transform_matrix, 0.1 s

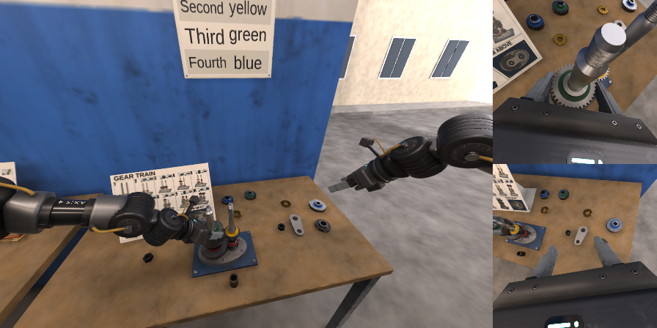R 511 -411 1114, 59 26 -76, 40 -91 0, 70. L 563 28 938, 45 -53 -72, -77 -64 0, 77. Base. Head -11 30. Camera 139 -18 1448, 85 -17 -50, -20 -98 0
right matrix: 0.700 0.404 0.589 0.511 0.308 -0.915 0.262 -0.411 0.645 -0.001 -0.764 1.114; gripper: 0.070
left matrix: 0.459 -0.768 0.447 0.563 -0.552 -0.641 -0.533 0.028 0.696 -0.002 -0.718 0.938; gripper: 0.077
base: 0.000 0.000 0.000
head: -0.199 0.522

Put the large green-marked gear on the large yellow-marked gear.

right matrix: 0.699 0.404 0.590 0.512 0.308 -0.915 0.262 -0.410 0.645 -0.001 -0.764 1.113
left matrix: 0.458 -0.768 0.448 0.562 -0.551 -0.640 -0.535 0.029 0.697 -0.002 -0.717 0.938; gripper: 0.088
